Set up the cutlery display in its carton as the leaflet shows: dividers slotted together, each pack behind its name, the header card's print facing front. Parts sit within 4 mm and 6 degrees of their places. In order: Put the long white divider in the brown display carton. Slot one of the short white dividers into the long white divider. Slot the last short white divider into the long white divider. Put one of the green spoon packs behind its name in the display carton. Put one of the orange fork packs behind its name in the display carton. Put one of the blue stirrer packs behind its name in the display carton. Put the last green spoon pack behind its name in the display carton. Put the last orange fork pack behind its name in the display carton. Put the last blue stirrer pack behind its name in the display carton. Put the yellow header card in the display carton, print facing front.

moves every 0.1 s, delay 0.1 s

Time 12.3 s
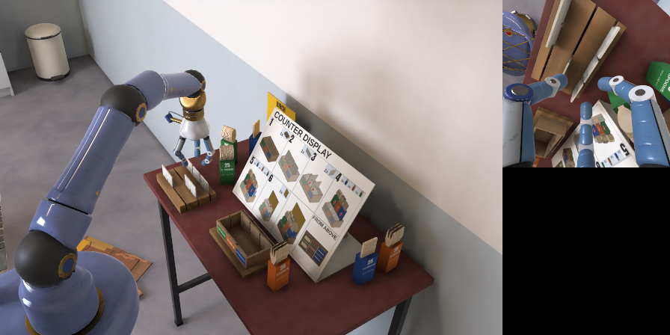C538 R461726550500600500586500552040t500465647i522512647m479512647e434638477

R500510505t500513500
R500506503t500502499i494497498m506497498
Rt500509495i483490492m516490492
Rt500501500i500499500m500499500
Rt500510498i493496497m507496497
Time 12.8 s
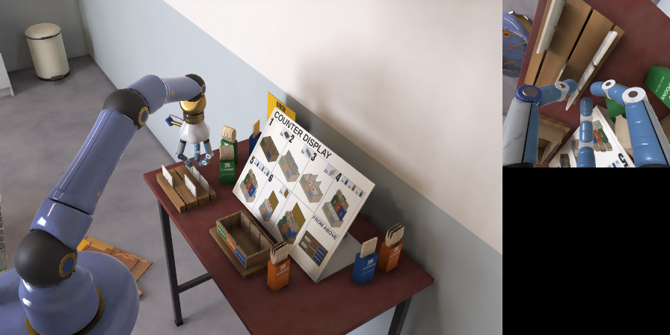C538 R461729552500600500586500552012t500480644i510506643m490506643e434642480

R500500500t500515495i488493492m513493492
R499504501t500499502i506504503m494504503
R498509502i510506505m490506505
R498515502500499500500t500491504
R499518502
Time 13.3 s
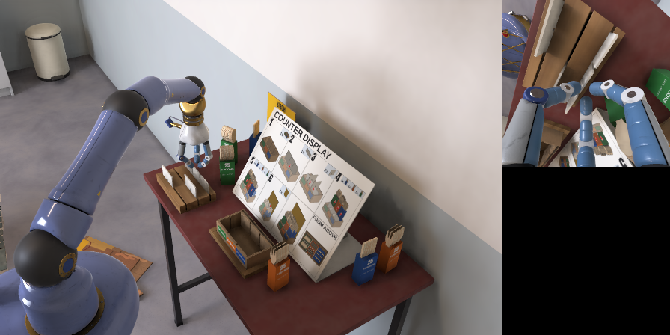C538 R460732553500600500586500552018t500482646i514508645m486508645e434643480

R499517501
R500513500
R500507499
hold
hold
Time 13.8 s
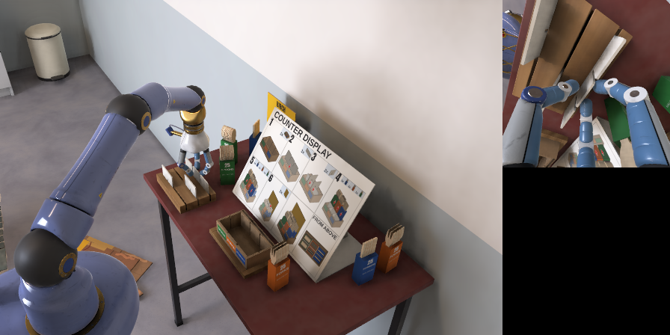C538 R460738553500600500585500552023t500480647i517510646m483510646e434647482

hold
Rt500503500i498499500m502499500
Rt500505500i496498500m504498500
Rt500505500
Rt500505500i496498500m504498500
Rt500505500i496498500m504498500
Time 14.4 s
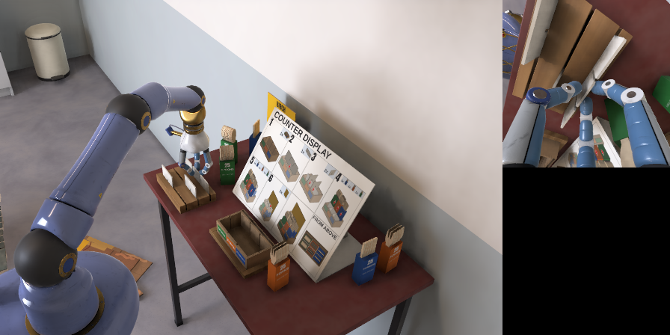C538 R460738553500600500585500552015t500485647i513508646m487508646e434646482

Rt500505500i496498500m504498500
Rt500505500i496497500m504497500
Rt500501500i496497500m504497500
Ri496497500m500499500
Rt500500499i495496499
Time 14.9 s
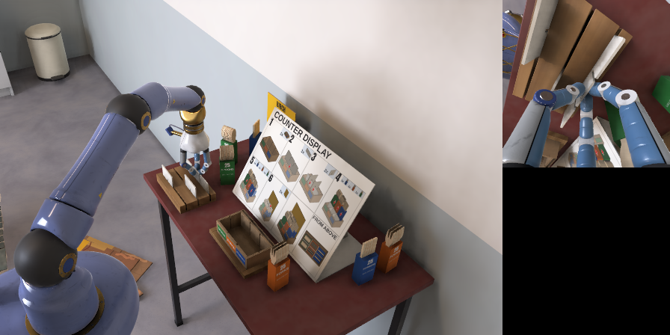C538 R460738553500600500585500552006t500490647i509506647m491506647e434646482

Rt500503499i498498499m502498499
Rt500513493i487492490m515491491
Rt500522487i476485480m526485481
R500499500t500528481i470481471m531482472
R500494500i471482473
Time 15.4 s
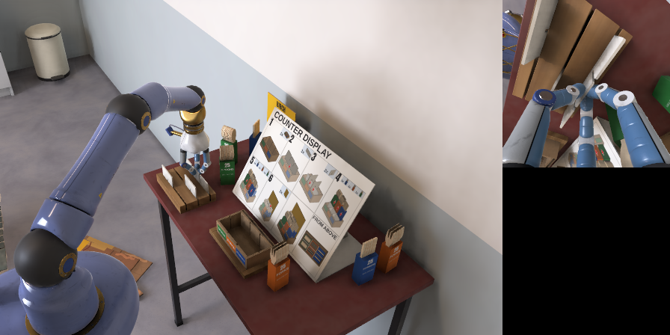C538 R460738553500600500585500552000t500491646i505504645m494504645e434646482

R500488500t500526482
R500479500
R500474500t500525483
R500476500
R500484500
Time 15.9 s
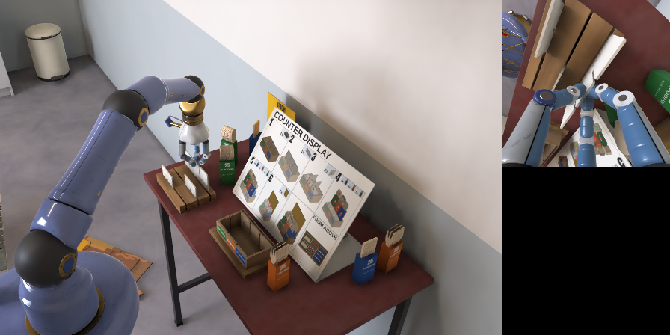C538 R460729553500600500585500552000t500492646i505504645m495504645e434643480

R500492500
hold
hold
hold
R503499496
R506498490
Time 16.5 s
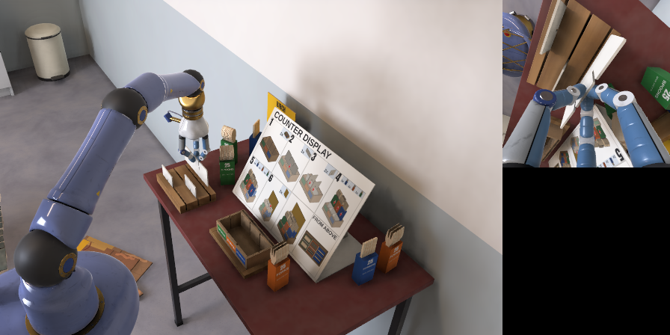C538 R460726553500600500585500552000t500492646i505504645m495504645e433642480

R512495481499500500500
R517493473499500501500
R522491465
R526490458499500501500
R527490455498500501500
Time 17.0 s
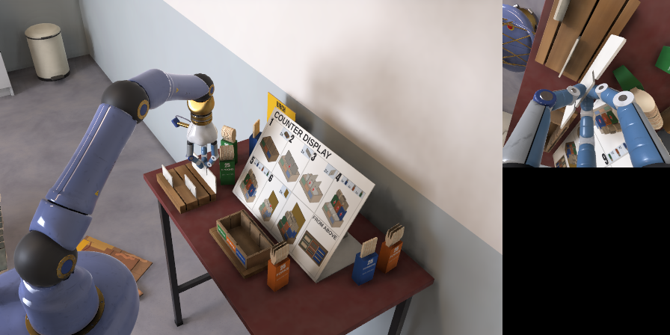C538 R468723540499600500585501552000t500492646i505504645m495504645e436634473

R527492454
R527493454
R527494454499501501500
R527497453
R527499453500500500500
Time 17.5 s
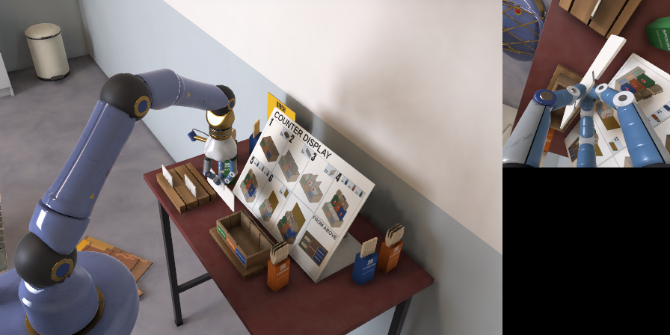C538 R482720516498600498586503552000t500492646i505504645m495504645e441622459

R526501453500500499500
R525503455500500499500
R521506461501500499500
R517509467501500499500
R511509477
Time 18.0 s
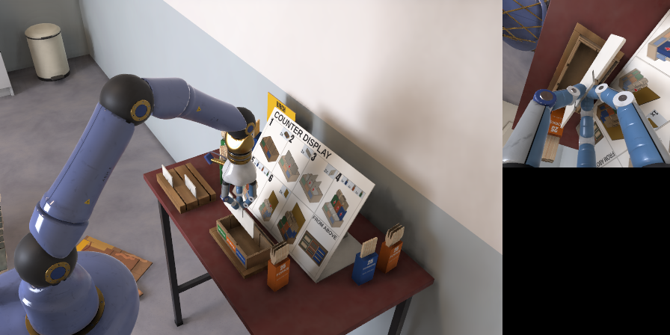C538 R495722493499600500585501552000t500492646i505504645m495504645e445617447

R506507487
R503504495
hold
hold
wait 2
R500502500499500499500
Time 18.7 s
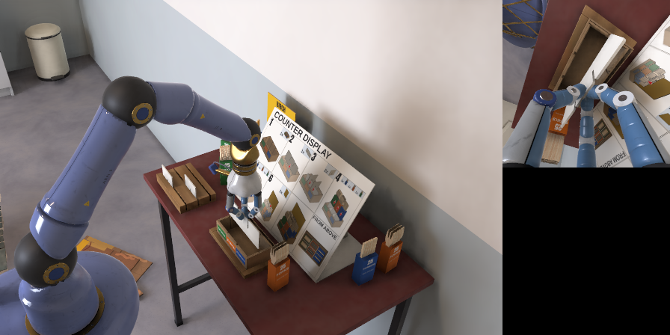C538 R498724488500600500585500552000t500492646i505504645m495504645e446617444

R501504500498500499500
R501506500
R501506500
R500507500
R500508500
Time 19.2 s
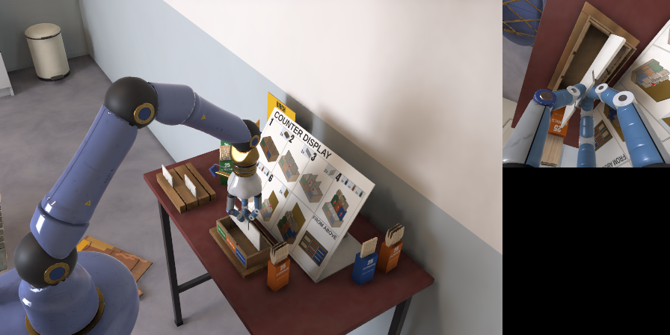C538 R498726488501600498585501552000t500492646i505504645m495504645e447618446

R500506500
hold
hold
hold
R500508500
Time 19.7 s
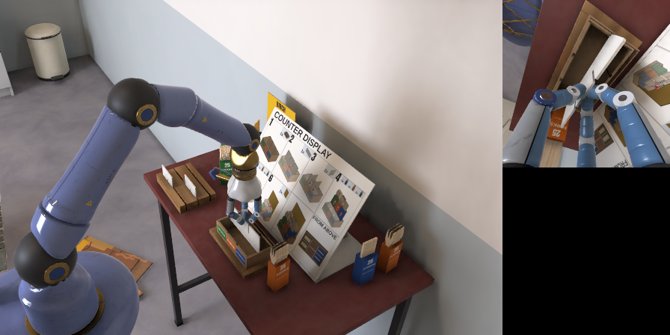C538 R498729488501600498585500552000t500492646i505504645m495504645e448619447

R500517500
R500521500
R500520499
R500514499
R500509500
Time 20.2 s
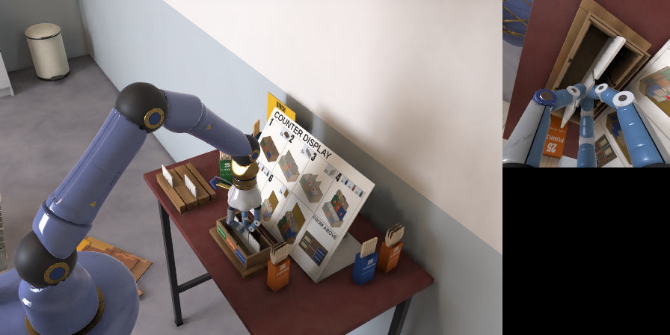C538 R498737488500600498585501552000t500492646i505504645m495504645e450622449

hold
R499501500
hold
hold
hold
Rt500500497i497497496m503497496
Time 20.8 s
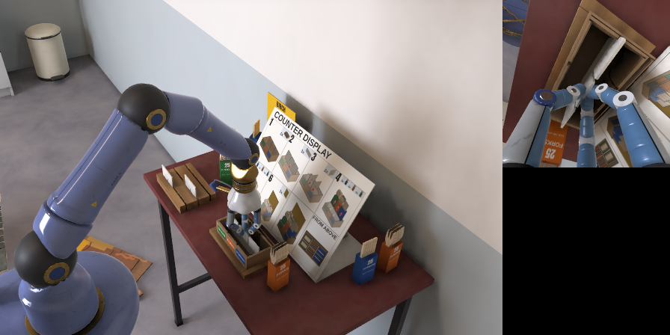C538 R498739488501600498585500552000t500492646i505504645m495504645e451623450

Rt500491498i508503501m491504501
Rt500491498i509504501m491504501
Rt500491497i510505502m490505502
Rt500494500
Rt500498503
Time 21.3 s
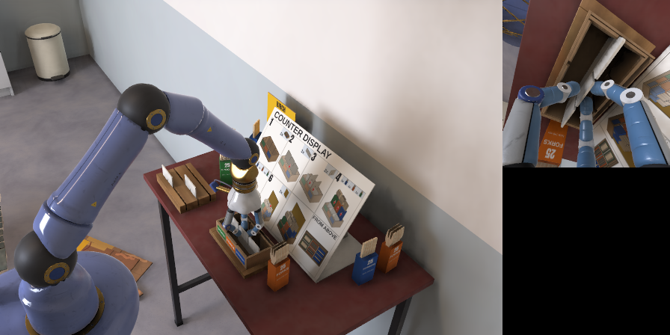C538 R498739488501600498585500552019t500481643i514508646m486508646e451623450

Rt500501503
Rt500502502
hold
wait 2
R500494500t500499500i501500500
R500489500
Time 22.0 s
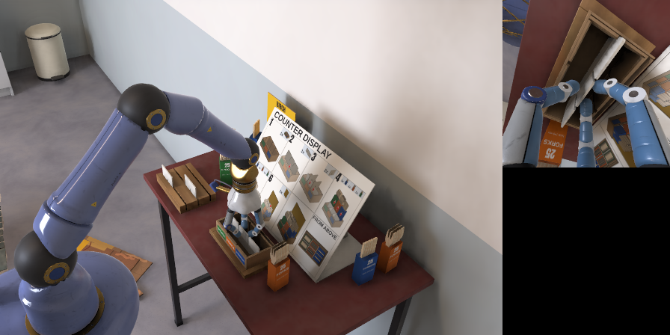C538 R498739488501600498585500552022t500481646i516510647m483510647e451623450

R500485500
R499486502
R494488508
R488489516501500500500
R480490526502500501500
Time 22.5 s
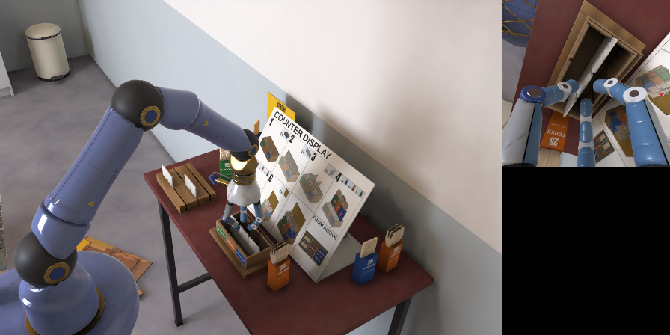C538 R497733489501600498585500552023t500480646i517510647m483510647e448620448

R473491533502500501500
R469492538502500501500
R467494540503500501500
R466496541503500502500
R466499540503500502500
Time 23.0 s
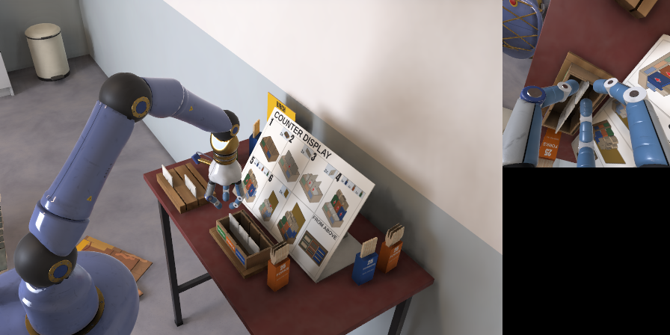C538 R483728507499600502586499552023t500480646i517510647m483510647e442619454

R466502540503500502500
R466505539503500502500
R468507536
R473509531502500501500
R481508522
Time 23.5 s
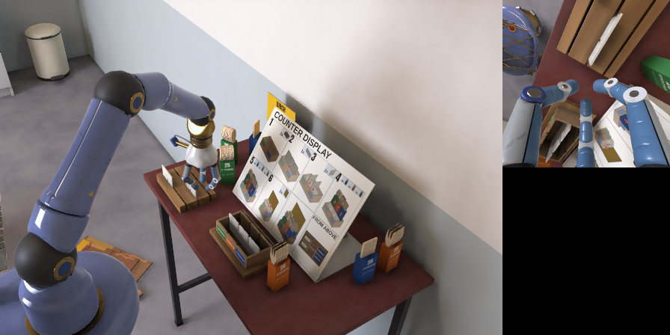C538 R465730527496600506586500552023t500480646i517510647m483510647e437623463

R489506513
R495503506
hold
hold
hold
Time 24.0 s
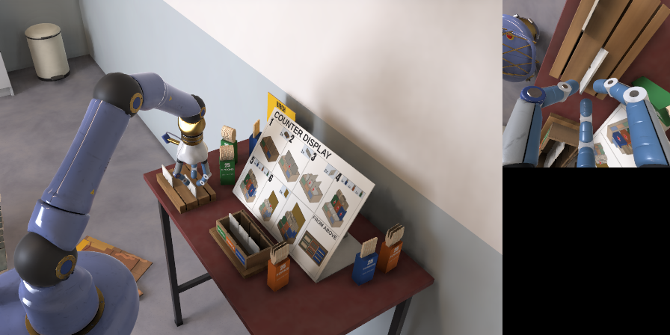C538 R460732534496600507586500552023t500480646i517510647m483510647e435626467

R501505499
R501511499
R500514500
R500512500
R500507500
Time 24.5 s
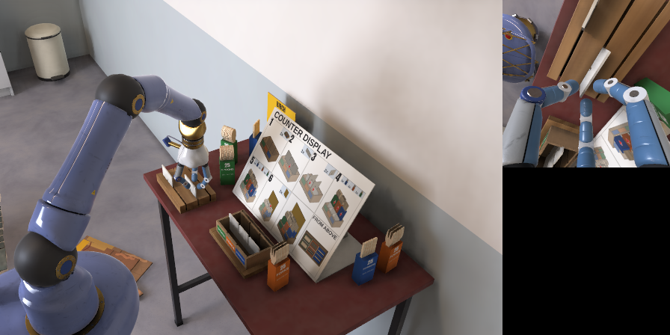C538 R460736534496600507586500552023t500480646i517510647m483510647e436628468

R500502499
hold
hold
Rt500502500i497499500m502499500
Rt500504500i495498500m504498500
Ri495497500
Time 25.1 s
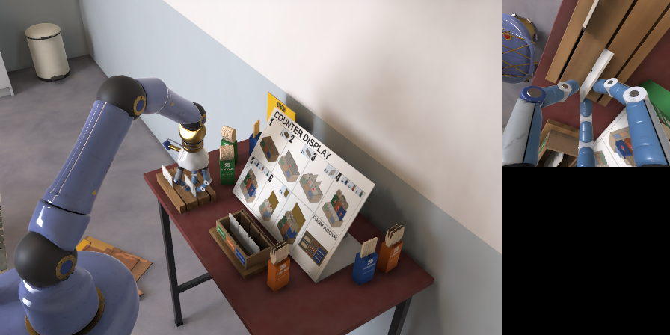C538 R460738534496600507586500552023t500480646i517510647m483510647e436629469

Rt500504501i495497500m504497500
Rt500504501i495497500m504497500
R500500500t500505500i495497500m504497500
Rt500506500i495497500m505498500
Rt500506500i495497500m505497500
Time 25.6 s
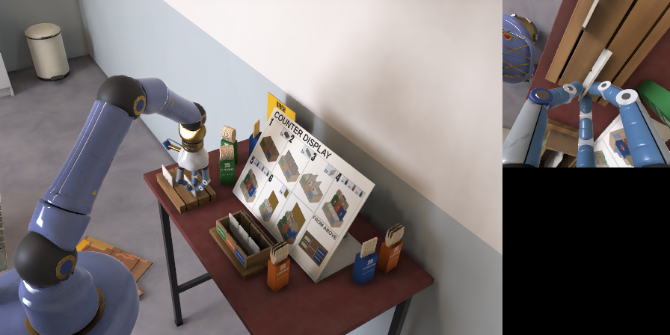C538 R460738534496600507586500552008t500487647i510506647m489506647e436629469

Rt500500499i499499499m505497499
Rt500503499i497497498m502498499
Rt500513493i485490490m513492491
Rt500523487i474484480m524485481
Rt500529480i468480470m531481471
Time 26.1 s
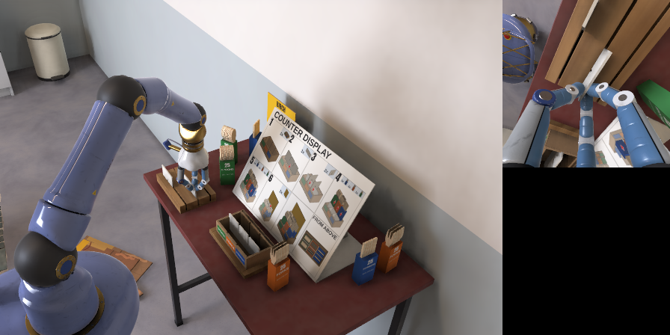C538 R460738534496600507586500552001t500490647i506504647m493505647e436629469

R500499500
R500494500t500527482
R500488500
R500480500
R500474500
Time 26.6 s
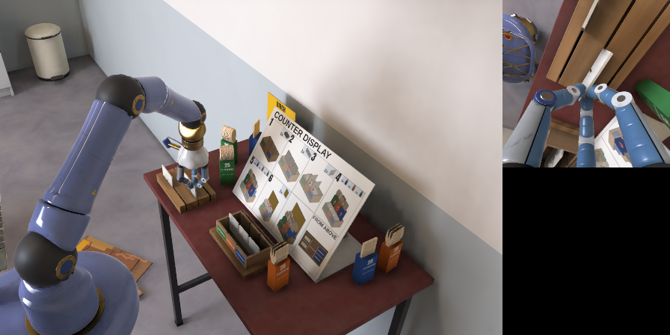C538 R460735534496600507586500552000t500491646i505504646m494504646e435627468

R500476500
R500484500
R500492500
hold
hold
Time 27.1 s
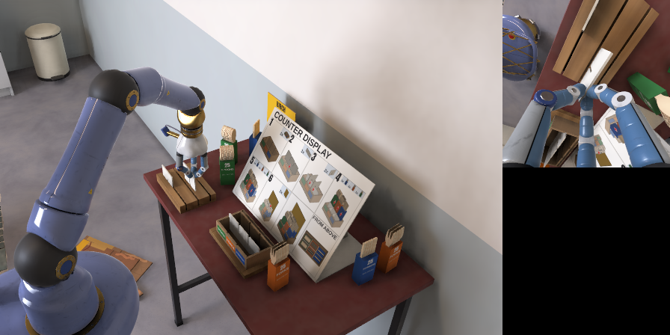C538 R460726534496600507586500552000t500491646i505504646m495504646e434624465

R500500500500499500500
hold
hold
R503499496500502500500
R507497490500505500500
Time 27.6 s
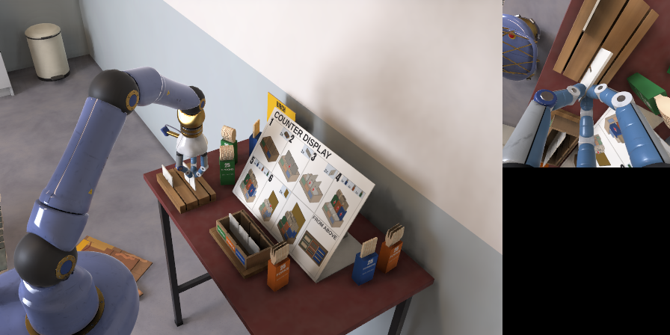C538 R460726534496600507585500552000t500491646i505504646m495504646e434624465

R512495482500510500500
R517493475499515500500
R520492470499520500500
R521491469499523500500
R520491470499524500500
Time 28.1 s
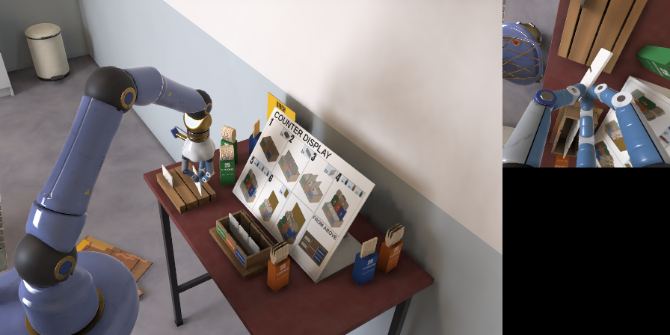C538 R467723524497600508594500533000t500491646i505504646m495504646e434619459

R519492471498524500500
R518492472498525500500
R517492474499525499500
R516493474499524499500
R516494474499524499500
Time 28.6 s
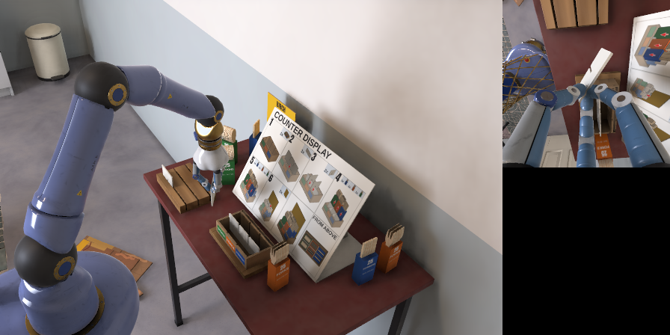C538 R477719509501600507599500489000t500491646i505504646m495504646e432613452

R516495474500524500500
R516496474500524500500
R516497474500525499500
R516498474500525499500
R517501472500524499500
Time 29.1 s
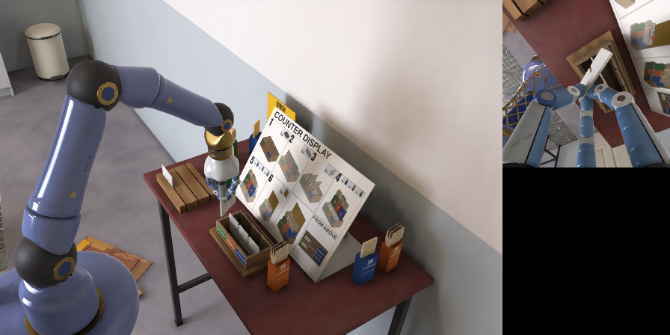C538 R484717497503600506588500452000t500491646i505504646m495504646e431610447

R518504471500523500500
R517506473500521500500
R514508476500518499500
R510508482500513499500
R506506489500508500500
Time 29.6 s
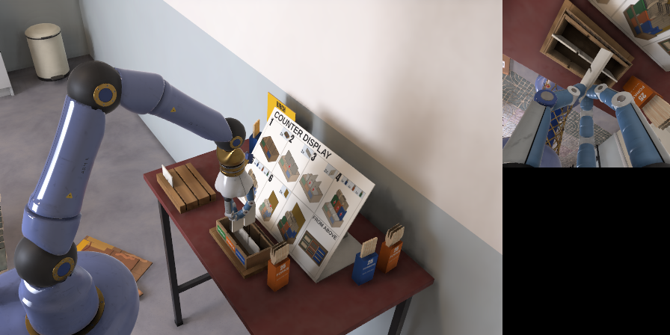C538 R494719481507600505558500419000t500491646i505504646m495504646e432610445

R503503495500504500500
hold
hold
hold
hold
R501503500501499499500
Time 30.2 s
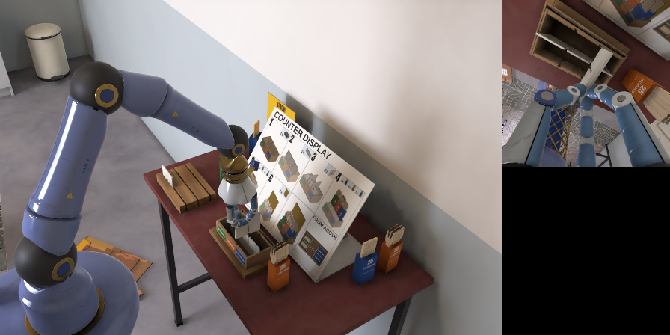C538 R495721479507600505552500414000t500491646i505504646m495504646e433610445

R502505500
R502506500
R501506500501500500500
R500506500
R500506500
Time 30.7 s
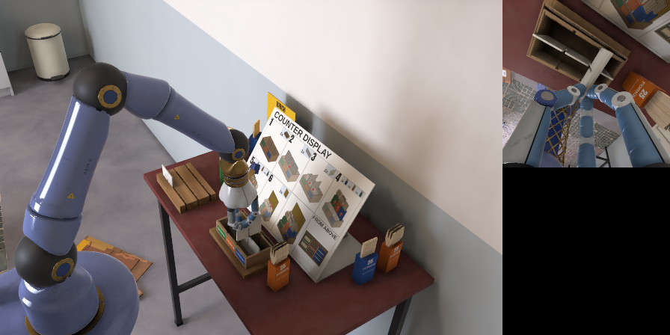C538 R496723479508599506552501415000t500491646i505504646m495504646e434611446

R500507500
R500507500
R500507500
R500506500
R499504500
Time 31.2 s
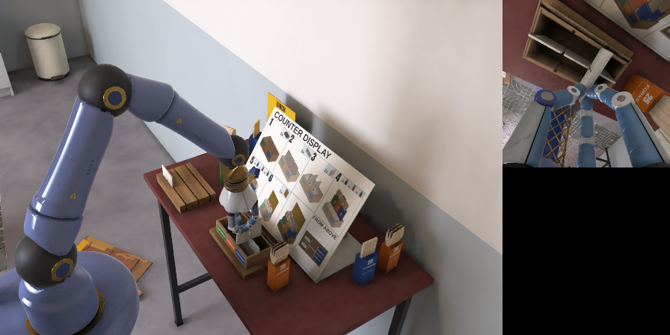C538 R496727479508599506552501415000t500491646i505504646m495504646e436612447

hold
R500500500
hold
R500501500
R500508499
R500517499
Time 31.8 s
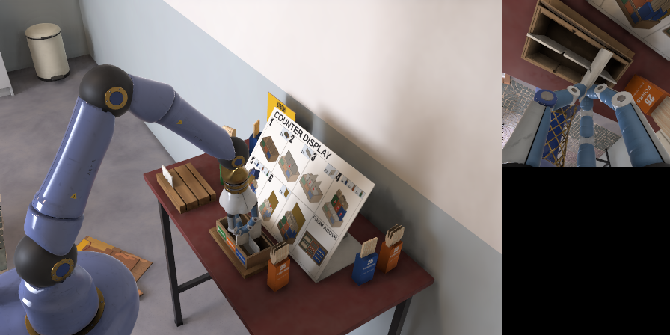C538 R496728479508599506552501415000t500491646i505504646m495504646e436612447

R500521500
R500520500
R500515500
R500509500e506503500
hold
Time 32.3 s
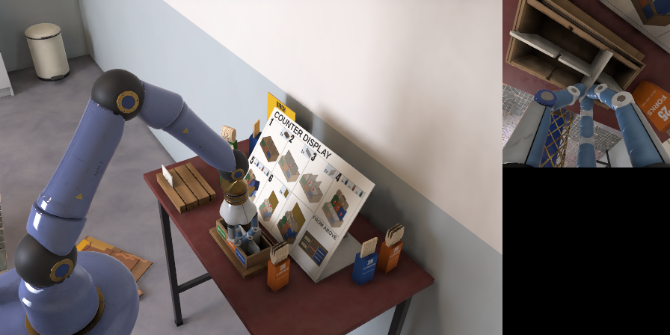C538 R496737479508599506552501415000t500491646i505504646m495504646e441616450

hold
hold
R500500500
Rt500510493i484490488m514491490
Rt500491498i506502500m495502501
Rt500491498
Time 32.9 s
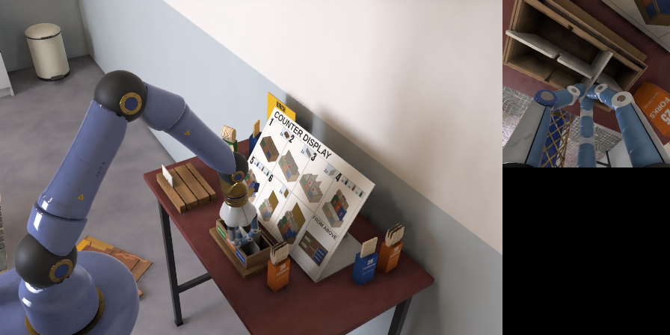C538 R496738479508599506552501415000t500491646i505504646m494504646e442617450

Rt500491498
Rt500489500i503501501
Rt500494502m496502501
Rt500499502m495502501
Ri502500502m494502502
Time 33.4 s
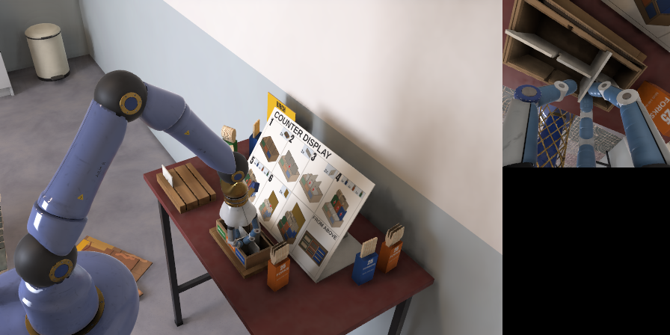C538 R496738479508599506552501415014t500476645i510506646m491506646e441616450

hold
Ri503500501m494501503
hold
Ri504500500m495501504
hold
R500500500i503501500m497500502
R500495499i500501500m499500500
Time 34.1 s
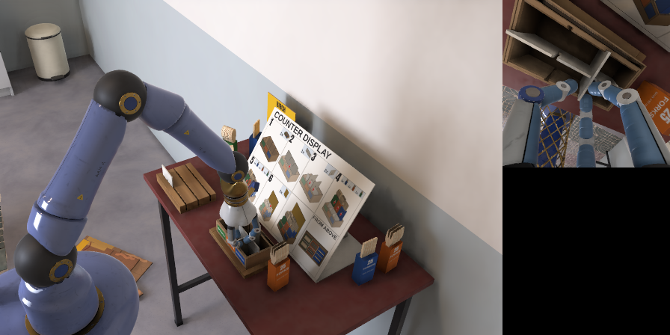C538 R496738479508599506552501415014t500478646i511505647m490506647e441616450

R500489498t500499500i499500500m499501499
R499486499500499500500t500497500i503502500m496503499
R498486502500498500500i507504500m493505499
R492488511499494500500t500499500
R483490521499489500500t500502500
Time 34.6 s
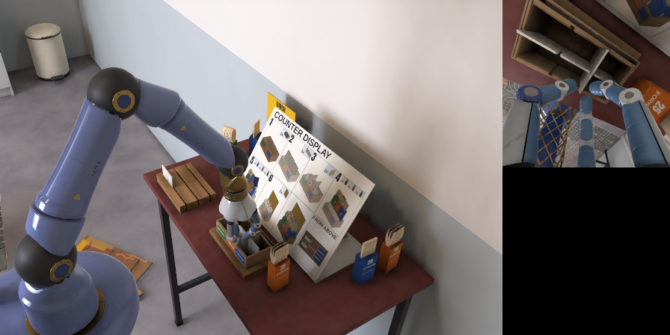C538 R496733479508599507554501416021t500476646i514507646m486508647e439614448

R475490532499482501500t500504500
R469491539499477501500
R466492542499473501500
R465494542499471501500
R467495541500470501500
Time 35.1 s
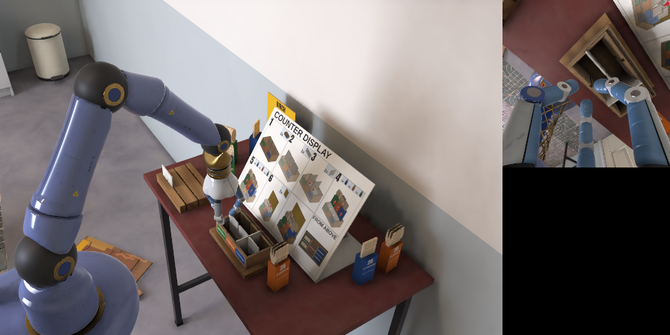C538 R482728495505600507579500438025t500479646i518510647m482510646e432613451

R468497540500470501500
R469498539500470501500
R468499539500470501500
R468500540501470500500
R467501541501471500500
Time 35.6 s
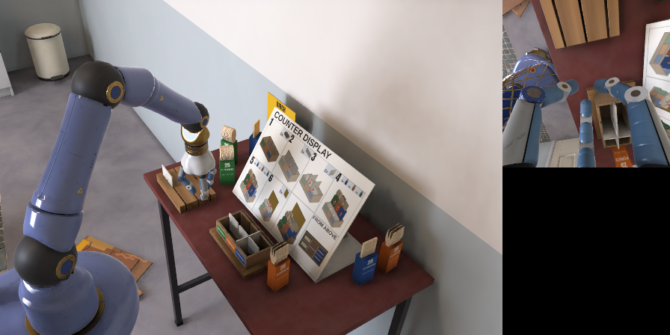C538 R465726516501600507599500488025t500480646i518510647m482511646e430615457

R466504541501471501500
R466507542501472501500
R468509541501475500500
R470511537502479500500
R478510527502485500500
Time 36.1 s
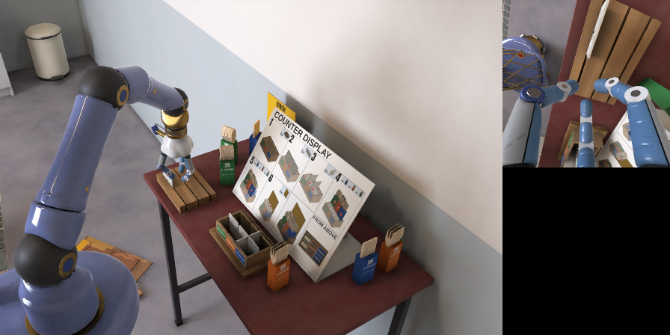C538 R448729538497600506592500538025t500480646i518510647m482511646e428624468

R487508517501491500500
R494504508
hold
hold
hold
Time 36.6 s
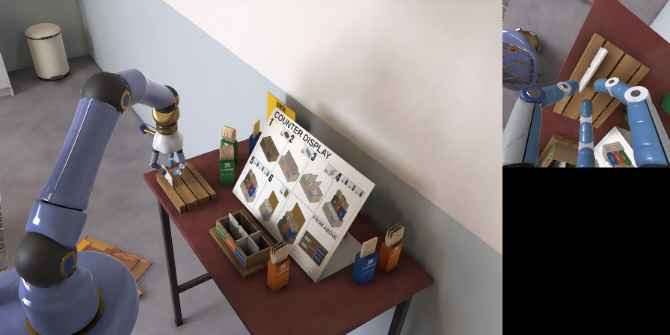C538 R441732546496600507586500552025t500480646i518510647m482511646e427629473

R500506500
R500511500
R500513500500499500500
R500511500
R500507499
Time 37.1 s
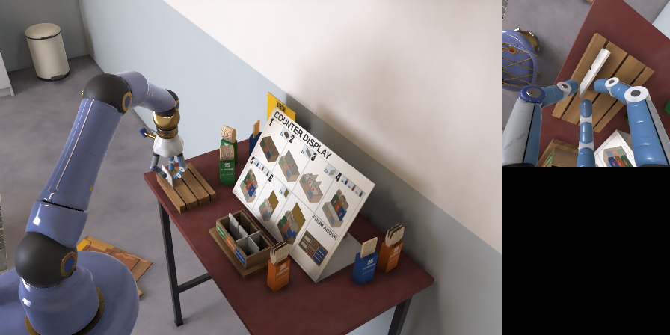C538 R441736546496600507585500552025t500480646i518510647m482511646e427631475

hold
hold
hold
Rt500504500i495498500m504498500
hold
Rt500504500i495498500m504497500
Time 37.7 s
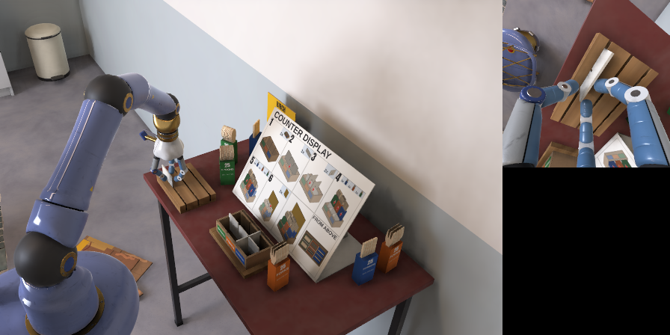C538 R441738546496600507585500552024t500480646i518510647m483510646e428631475

Rt500504501i495497500m504497500
Rt500504501i495497500m504497500
Rt500505500i495497500m504498500
Rt500506500i495497500m505498500
Rt500506500i495497500m504498500
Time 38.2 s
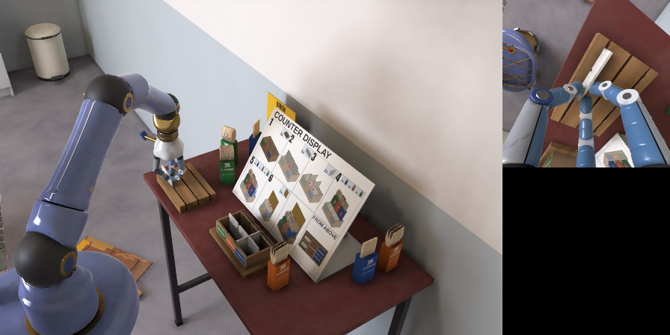C538 R441738546496600507585500552009t500487647i510506647m489506647e428631475

Rt500500499i499499500m505497500
Rt500499499i500499499m505496500
Rt500508496i492494495m506496496
Rt500519491i480488486m517489487
Rt500527484i470482475m527484476
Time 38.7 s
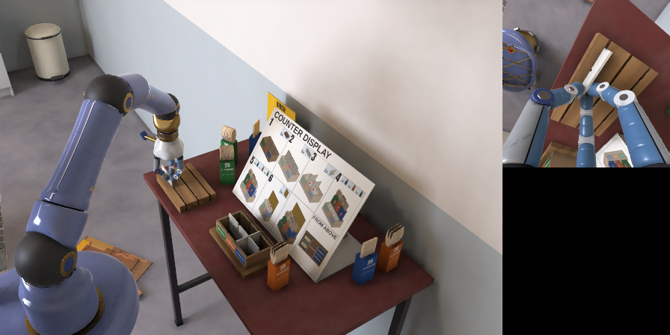C538 R441738546496600507585500552003t500489647i508505647m494504648e428631475

Rt500529481i468480470m530481471
hold
R500497500t500527482
R500492500
R500484500
